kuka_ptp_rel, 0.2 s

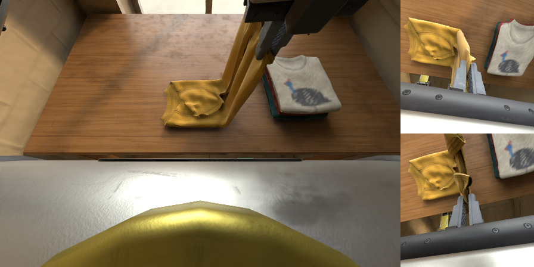R joints 120 36 -86 132 -71 95 95, 302 -108 1064, 24 -6 -97, 0 -100 7, 7. L joints 106 -6 -83 64 103 -98 -108, 436 -107 1065, 0 -6 -100, 0 -100 6, 6. Torso joints 376. Base. Head 0 69. Camera 96 0 1223, 36 0 -93, 0 -100 0

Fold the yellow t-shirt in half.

R: PTP_REL {A1 -0.66, A2 -2.03, A3 -0.59, A4 -0.03, A5 -1.07, A6 -1.19, A7 1.89}
L: PTP_REL {A1 0.17, A2 2.30, A3 -1.73, A4 3.23, A5 1.02, A6 1.35, A7 0.58}
L: GRIP(4.2)
